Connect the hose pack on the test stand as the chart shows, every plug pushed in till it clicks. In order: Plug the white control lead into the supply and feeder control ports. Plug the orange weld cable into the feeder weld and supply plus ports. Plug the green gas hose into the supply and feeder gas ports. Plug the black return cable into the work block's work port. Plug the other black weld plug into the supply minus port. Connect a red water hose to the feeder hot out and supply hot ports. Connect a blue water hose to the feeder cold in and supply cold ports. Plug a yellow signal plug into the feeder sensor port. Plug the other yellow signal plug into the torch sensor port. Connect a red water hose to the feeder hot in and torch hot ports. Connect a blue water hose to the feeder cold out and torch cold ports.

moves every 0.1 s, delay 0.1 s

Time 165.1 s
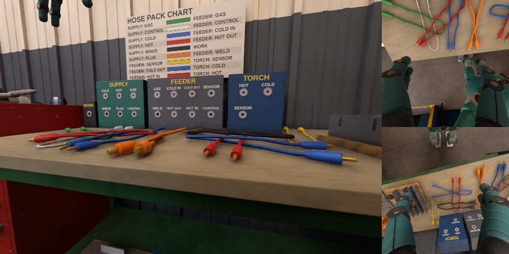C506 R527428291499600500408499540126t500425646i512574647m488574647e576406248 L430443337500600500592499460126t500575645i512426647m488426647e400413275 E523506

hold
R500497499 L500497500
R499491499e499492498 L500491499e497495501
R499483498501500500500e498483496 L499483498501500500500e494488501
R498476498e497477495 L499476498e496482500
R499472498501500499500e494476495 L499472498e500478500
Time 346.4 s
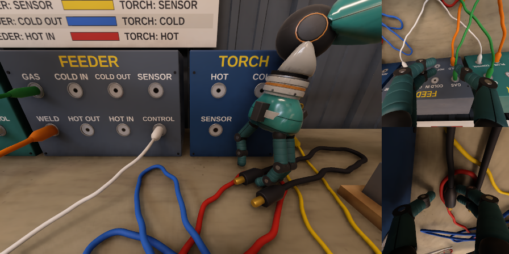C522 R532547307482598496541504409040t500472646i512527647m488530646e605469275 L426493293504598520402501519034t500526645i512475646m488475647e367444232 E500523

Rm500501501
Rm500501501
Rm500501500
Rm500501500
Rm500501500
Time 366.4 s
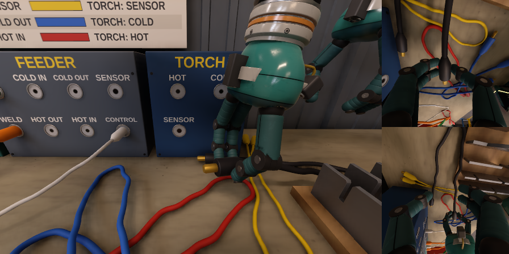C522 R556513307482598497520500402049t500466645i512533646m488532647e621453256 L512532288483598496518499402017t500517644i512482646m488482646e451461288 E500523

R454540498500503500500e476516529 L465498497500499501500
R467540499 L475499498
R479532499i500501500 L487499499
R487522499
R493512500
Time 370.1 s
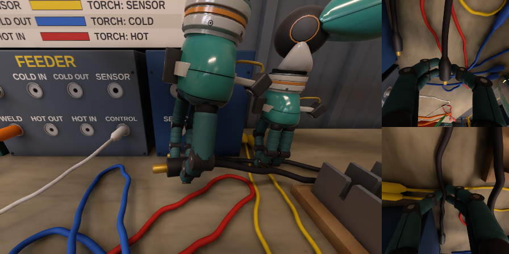C522 R541547315494600500499500400005t500485647i512508647m488508648e604468275 L498531287481598496519500402017t500517644i512482646m488482646e435460289 E500523

Rt500521490i500483493m500485493
hold
hold
R501500500500498500500t500529484i500478488m500479489 L491499498
R502500499500496500500t500536477i500471483m500473484 L482499495500501500500e484494497
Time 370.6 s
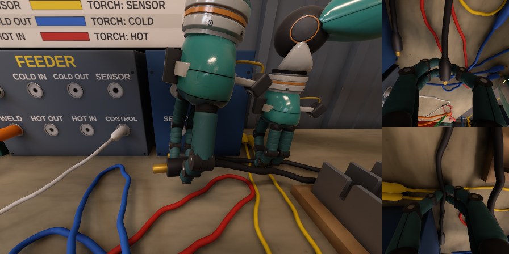C522 R541547315494600500499500400004t500486647i512507648m488507647e604468275 L498531287481598496519500402017t500517644i512482646m488482646e435460289 E500523

R502500499500496500500t500537476m500472484 L475499494
R502499498500496500500 L472498493500502500500
R503499497500496500500 L471499493500502501500
R503499497500495500500 L471499493500502501500t500471485i500528487
R503499498500496500500 L471499492500502500500
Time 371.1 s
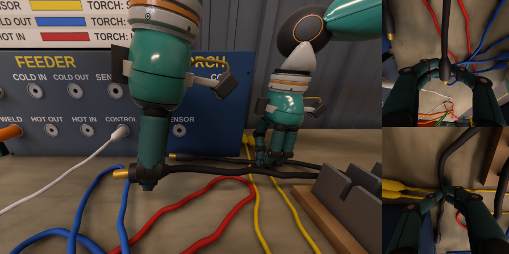C522 R541546314494600500506500400003t500486647i512506648m488507647e605468274 L486531284481598497517500401017t500517644i512482646m488482646e423458286 E500523

R503499498500496500500 L470499492500502500500
R503498497500496500500 L470498492500502501500
R503499497499495500500e501495499 L471499493499502501500
R503499498500495500500 L475499494
R502499499500496500500 L480499495500501500500
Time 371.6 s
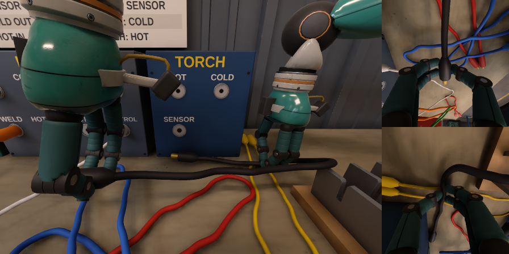C522 R543546312494600499514500401003t500486647i512507648m488505647e606467274 L470530280481598497513500401017t500517644i512482646m488482646e408456281 E500523

R502499499 L488500496
hold
R501500501500499500500 L500500500
R501500501
hold
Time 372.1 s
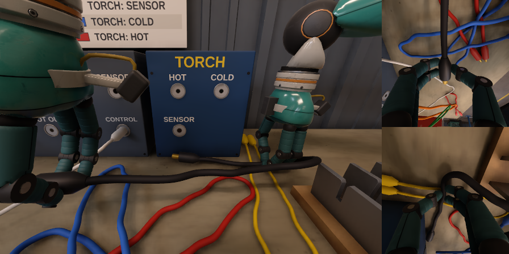C522 R543546312494600499518500402003t500486647i512507648m488505647e606467273 L464530278481598498512500401017t500517644i512482646m488482646e402456278 E500523

R501498500 L500498500
R501491498500500502500 L502491500
R501482495500500504500 L503483500500501501500
R502475494499499505500 L505476500
R501472493499499505500 L505473500500500502500
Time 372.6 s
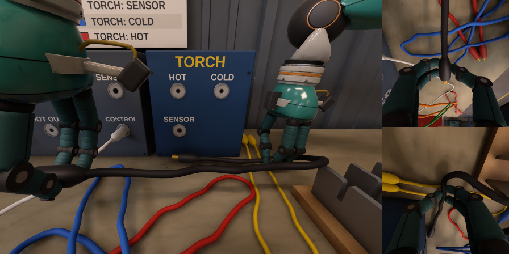C522 R543542311492600499517500402003t500486647i512507647m488505647e608465272 L465526278481598498512500401017t500517644i512482646m488482646e403454278 E500523

R498468493499500505500 L505470500
R494465493499501505500 L505467499499499502500e508478498
R489463494499501506500 L503464498499499504500
R485462494499501506500 L503463498499500504500
R482462494499501506500e497483499 L503463498499500504500
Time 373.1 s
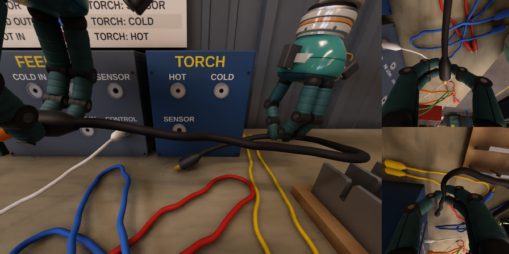C522 R540525307483598497516500401003t500486647i512507647m488505647e612458268 L467510278476597497513500401017t500517644i512483646m488482646e407443278 E500523

R481461495499502506500 L502463498499499505500
R479462495499502506500 L501465498500499505500e510471491
R477463495499501506500 L501468498500499504500e508469488
R475465495499501505500 L500470498499499504500e508470487
R473468495499501505500 L499474498499499504500e507476489
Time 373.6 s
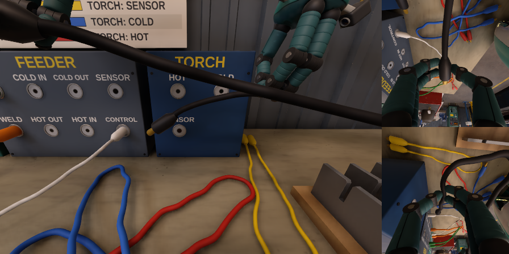C522 R529505304473596497513501401003t500486647i512507647m488505647e609450268 L468491277469595496513500401017t500517644i512483646m488482646e412430274 E500523

R473469496499500505500 L498475498500499503500t500472486m500528486e506475486
R474471496499500505500 L498476497500499503500e505476485
R479477497499501505500 L499481498e505483489
R485482498 L499487499499500502500e503488492
R492492499500500502500 L500494500e504493496
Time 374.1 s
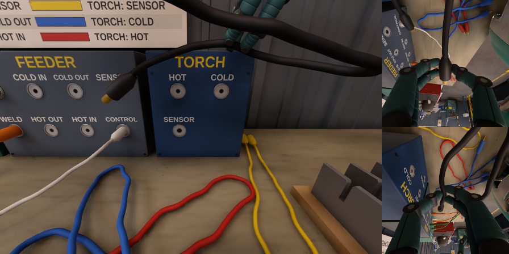C522 R516489302465593496511500401003t500486647i512506647m488505647e602445272 L467478276464593495515500401017t500517645i512483646m488483646e415418267 E500523

R497496500 Le501497498
hold
hold
hold
hold
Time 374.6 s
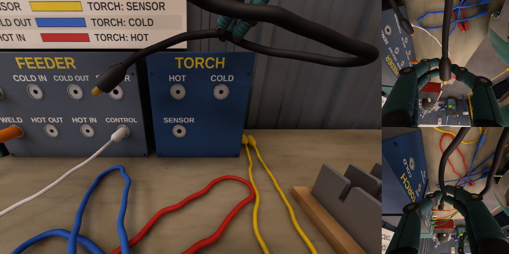C522 R514488302463593496511500401002t500486647i512506647m488505647e601444272 L467476276463593494515500401017t500517645i512483646m488483646e416417266 E500523

hold
hold
hold
hold
hold
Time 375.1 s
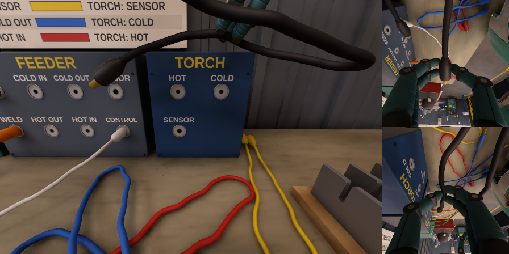C522 R514488302463593496511500401002t500486647i512506647m488505647e601444272 L467476276463593494515500401017t500517645i512483646m488483646e416417266 E500523

hold
hold
hold
hold
hold
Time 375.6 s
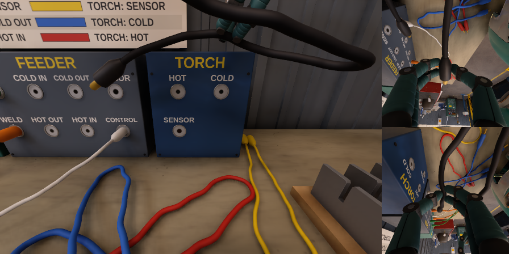C522 R514488302463593496511500401002t500486647i512506647m488505647e601444272 L467476276463593494515500401017t500517645i512483646m488483646e416417266 E500523

hold
hold
hold
hold
hold
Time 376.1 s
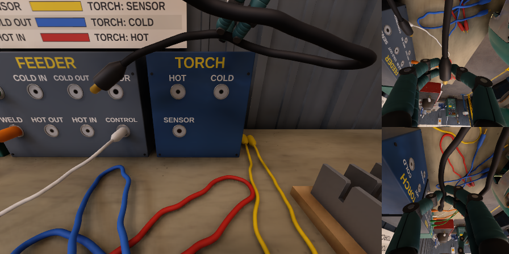C522 R514488302463593496511500401002t500486647i512506647m488505647e601444272 L467476276463593494515500401017t500517645i512483646m488483646e416417266 E500523

hold
hold
hold
hold
R500494499500501501500 L498494501501501500500
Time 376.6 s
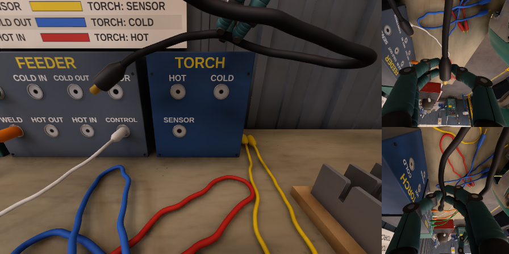C522 R514488302463593496511500401002t500486647i512506647m488505647e601444272 L467476276463593494515500401017t500517645i512483646m488483646e416417266 E500523

R500487498500502502500 L496489503501502500500e498491492
R500482498500502502500 L495485504500503500500e498487488
R500482498500503502500 L495484504500504500500e498490491
R500483498500503502500 L496485504e498492492
R500489498499502502500e501497498 L496490504500503500500e499494493
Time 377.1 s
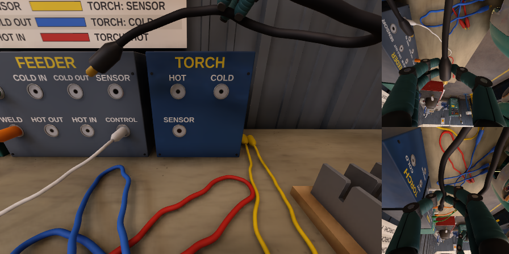C522 R513481301461592498508501400002t500486647i512506647m488505647e601442271 L465471278463593496511500401017t500517645i512483646m488483646e415413262 E500523

R500493500e501500501 L498494503
hold
hold
L500498499
hold
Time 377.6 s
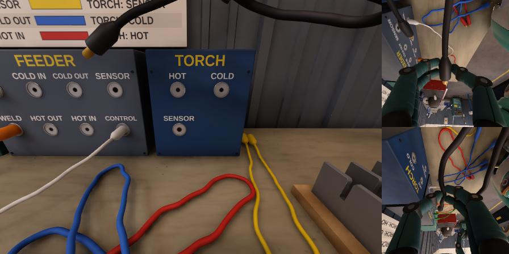C523 R513477301459591498506500400002t500486647i512506647m488505647e602440270 L464467279463593497508500400017t500517645i512483646m488483646e414411260 E500523

hold
R500500500
hold
B500501500
B500503500
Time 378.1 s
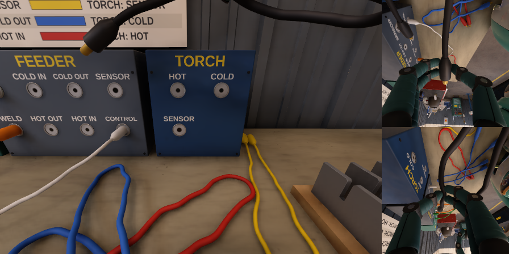C522 R513477301459591497506500400002t500486647i512506647m488505647e602440270 L464467279463593497508500400017t500517645i512483646m488483646e414411260 E500523

B500506500
B500508500
B500511500
B499514500
B499516500
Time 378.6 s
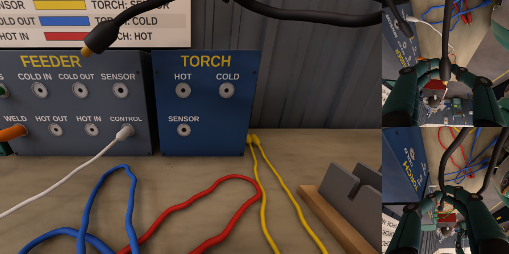C522 R513477301459591497506500400002t500486647i512506647m488505647e602440270 L464467279462593497508500400017t500517645i512483646m488483646e414411260 E500523

B499518500
B500520500
B500523500
B499525500
B499527500
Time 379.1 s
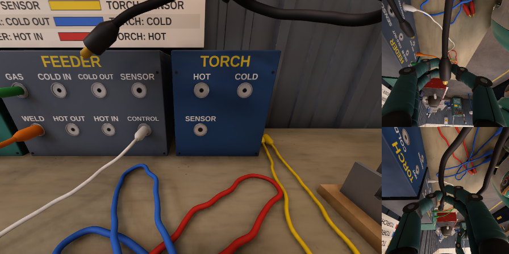C522 R513477301459591497506500400002t500486647i512506647m488505647e602440270 L464467279462593497508500400017t500517645i512483646m488483646e414411260 E500523

B499528500
B499530500
B499532500
B499534500
B499535500
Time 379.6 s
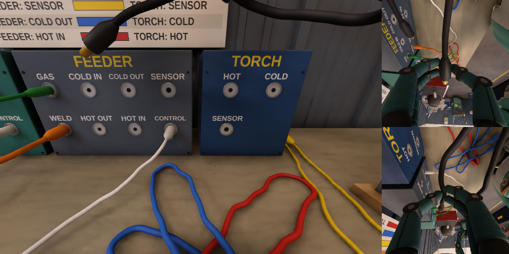C522 R513477301459591497506500400002t500486647i512506647m488505647e602440270 L464467279462593497508500400017t500517645i512483646m488483646e414411260 E500523

B499536500
B499537500
B499538500
B499539500
B499540499
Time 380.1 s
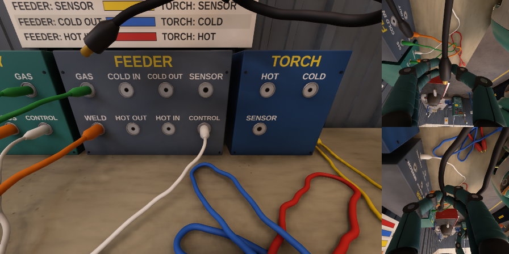C522 R513477301459591497506500400002t500486647i512506647m488505647e602440270 L464467279462593497508500400017t500517645i512483646m488483646e414411260 E500523

B499540499
B499540500
B499540500
B499540500
B499540500
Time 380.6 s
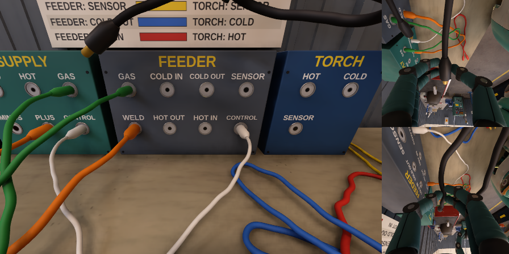C522 R513477301459591497506500400002t500486647i512506647m488505647e602440270 L464467279462593497508500400017t500517645i512483646m488483646e414411260 E500523

B499540500
B499539500
B499538500
B499537500
B499536500
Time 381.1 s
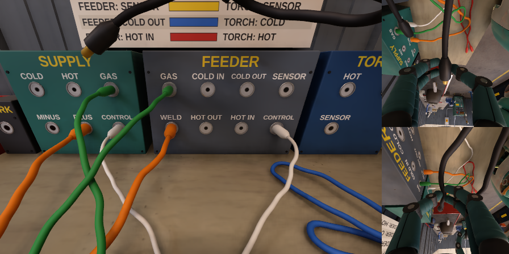C522 R513477301459591497506500400002t500486647i512506647m488505647e602440270 L464467279463593497508500400017t500517645i512483646m488483646e414411260 E500523

B499535500
B499534500
B499533500
B499531500
B499529500
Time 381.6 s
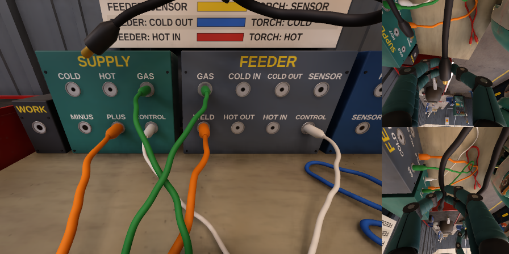C522 R513477301459591497506500400002t500486647i512506647m488505647e602440270 L464467279463593497508500400017t500517645i512483646m488483646e414411260 E500523

B499527500
B499525500
B500522500
B500520500
B499518500
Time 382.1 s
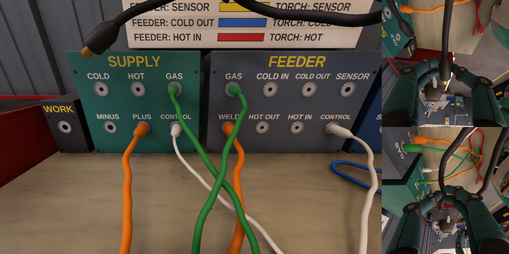C522 R513477301459591498506500400002t500486647i512506647m488505647e602440270 L464467279463593497508500400017t500517645i512483646m488483646e414411261 E500523

B499516500
L500499499 B500514500
B500512500
B500509500
B500506500
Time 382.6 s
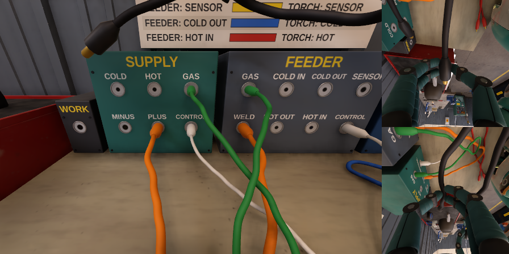C522 R513477301459591498506500400002t500486647i512506647m488505647e602440270 L464467279463593497508500400017t500517645i512483646m488483646e414411260 E500523

hold
hold
hold
hold
hold
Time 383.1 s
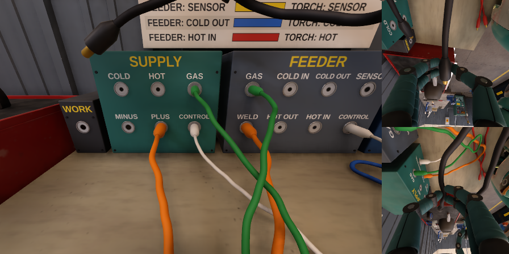C522 R513477301459591497506500400002t500486647i512506647m488505647e602440270 L464467279463593497508500400017t500517645i512483646m488483646e414411260 E500523

hold
hold
hold
hold
hold
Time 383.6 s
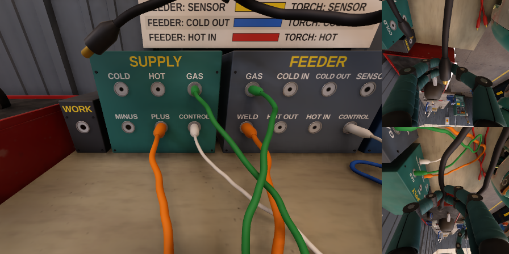C522 R513477301459591497506500400002t500486647i512506647m488505647e602440270 L464467279463593497508500400017t500517645i512483646m488483646e414411260 E500523

hold
hold
R497500495500505500500 L496500505500505500500e496498496
R493501489500512500500 L491501511500512500500e493497493
R488501482500518500500 L485502516500519500500e488502495
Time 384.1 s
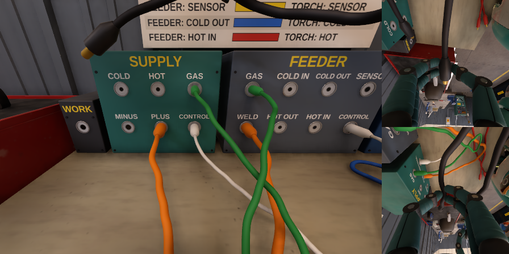C522 R513477300459591498503500400002t500486647i512506647m488505647e602440270 L464467280462593498505500400017t500517645i512483646m488483646e414410260 E500523

R484501477500523500500 L481503520500524500500e481508497
R480501474500527500500 L478504524500528500500
R477504473500529500500 L477506525500529500500
R474508472500530499500 L477509525500530500500
R471509472499530499500 L478511523500530500500
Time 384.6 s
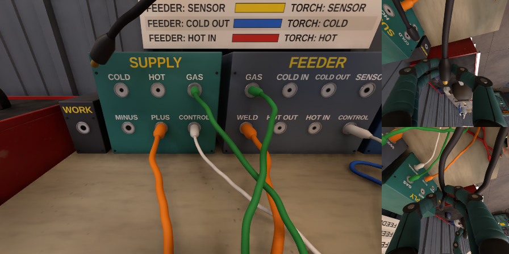C522 R504479288463591516461500408002t500486647i512506647m488505647e598431268 L454470291466593514461500408017t500517645i512483646m488483646e403416258 E500523

R466513471499530499500 L479515519499529500500
R462517472498529499500e438473505 L480518517499528499500
R460519474498527499500e432476501 L481521514499527499500e473518486
R460521476498525499500m500476485 L483523512498525499500e475519488
R463525478498523499500 L486526511498523499500t500472486i500528486
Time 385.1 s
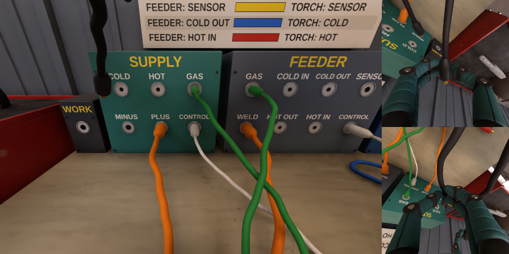C522 R485486274478593530419500441001t500486647i512505647m488503646e569417270 L443478302479594528420500441017t500517645i512483646m488483646e388426253 E500523

R468531482497522499500m500482488 L487532510497522499500
R472532487496520499500t500532479m500488492 L490533508497520499500
R477536490496518499500e456513499 L493537506496517499500
R482539493496515500500e462516499 L495539505495515499500
R484539496496513500500 L497539505495514499500
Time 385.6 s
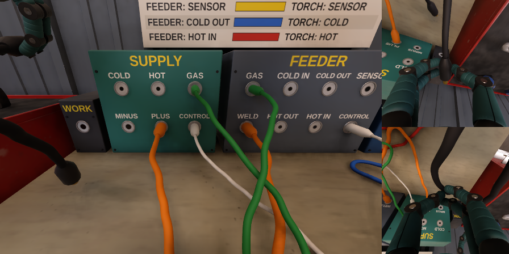C522 R468503265493595530403501476000t500491645i512506647m488494641e537419270 L438495307493596527403500476017t500518645i512483646m488483646e379436250 E500523

R486539497496512500500 L497540504495512499500
R487536498496511501500 L497537504496511499500
R489529498497509501500 L498530502497509500500
R493521498498506500500 L499521502498507500500
R497511499499503500500 L500510501499504500500
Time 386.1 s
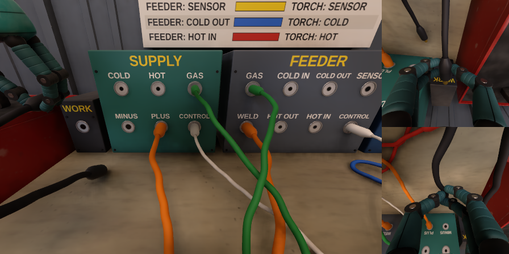C522 R461522264499597523400500498000t500492645i512506647m488494641e523430271 L436515308499598520400500497017t500518645i512483646m488483646e377444253 E500523

L500503500
hold
hold
hold
R501491501t500530480e504492498 L500507500498501500500
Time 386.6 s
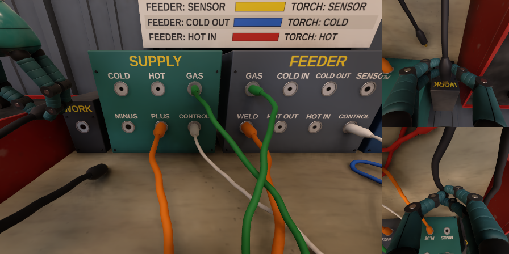C522 R460525263500597522400500501000t500492645i512506647m488494641e521433271 L436518309500598519400500501017t500518645i512483646m488483646e377445253 E500523

R504481502t500520488i500483490m500498497 L499514501496502500500
R506472504t500500497i500503497m500516503 L499519501496502500500
R509468505t500484500i500517499m500522504 L500521501496503500500
R515466508t500480501i500519499m500527505 L500521504496503500500e506506510
R523466511m500521503 L500519506
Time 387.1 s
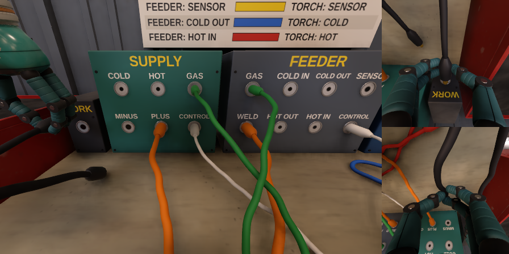C522 R463515265500597522400500501001t500490643i512510646m488504643e527426271 L436526309501599514400500504017t500518645i512483646m488483646e378448256 E500523

R533469516t500492501i500508500 L500515507499501500500
R542472519499501500500t500499501i500502501e549485503 L500512507
R545474520e553487501 L500507505
R546475520499500499500e554491499
R547477519e555495497
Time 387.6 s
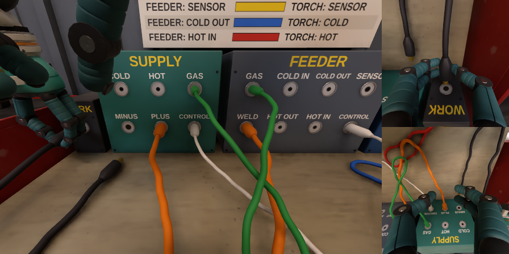C522 R481498273499598522400499501034t500474646i512525647m488525646e551418272 L436533312501599511400500506017t500518645i512483646m488483645e381451260 E500523

R549479518e555497493
R552486515499499500500e556501490
R554490512
R555496509500498499500 L500500500499500501500
R555498506500498499500
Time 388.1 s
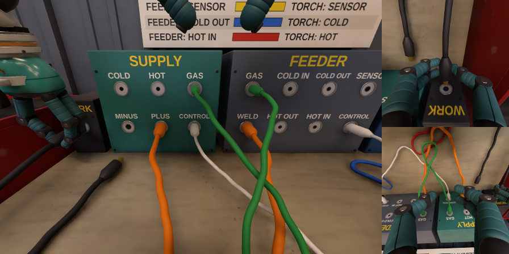C522 R509489282499598521400499500034t500474646i512525647m488525646e582417268 L436533312501599511400500506017t500518645i512483646m488483645e381451260 E500523

R556502505500498499500
R556503505500498500500e552515470
R557503505500497499500e549515465
R556502504500497499500e545517462
R556503505499498499500e542519460
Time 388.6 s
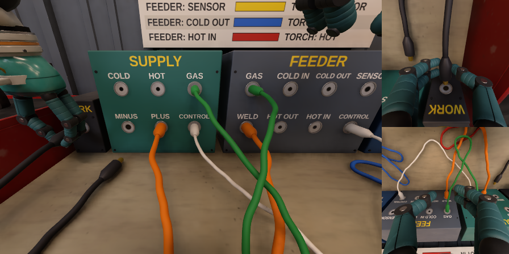C522 R539490285498598521400499495034t500474646i512525647m488525646e611426253 L436533312500599511400500506017t500518645i512483646m488483645e381451260 E500523

R556503505500498500500
R556502505500498500500
R556502504500497499500
R556502505500497499500
R556502505500498499500
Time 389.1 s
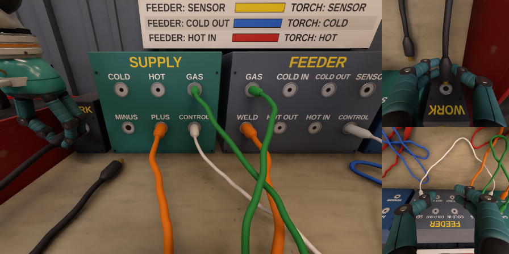C522 R569492287497598521400499490034t500474646i512525647m488525646e630437230 L435534312500599511400500506017t500518645i512483646m488483645e381451260 E500523

R556503505500498500500
R555502505500497500500
R552502504500497499500
R545502504
R535502503500499499500
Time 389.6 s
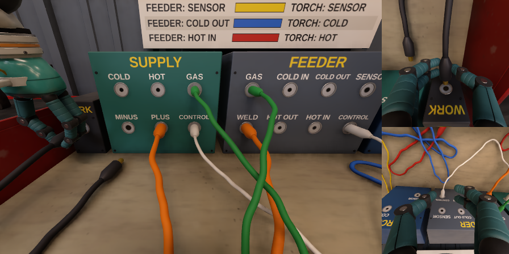C522 R599493289496598520401499485034t500474646i512525647m488525646e636444212 L436534312500599511400500506017t500518645i512483646m488483645e381451260 E500523

R524501502
R512500501501499500500
R504500501
hold
hold
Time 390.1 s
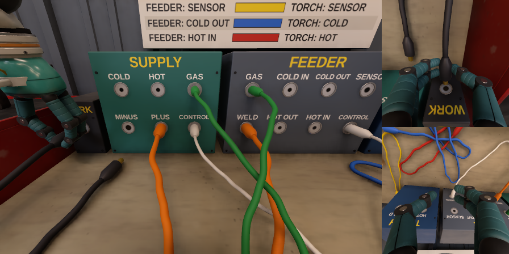C522 R611493290496598521401499484034t500474646i512525647m488525646e636445208 L435534312500599511400500506017t500518645i512483646m488483645e381451260 E500523

R499500500 L500500505498500499500
L500500509497499499500
L500500510
L500500509
L500500507
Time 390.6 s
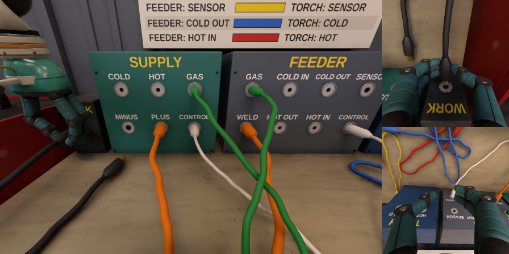C522 R610493290496598521401500484034t500474646i512525647m488525646e636445208 L435534315501600508400501505017t500518645i512483646m488483645e383452262 E500523

L500500506
L500500505
L500500505
hold
L500499501
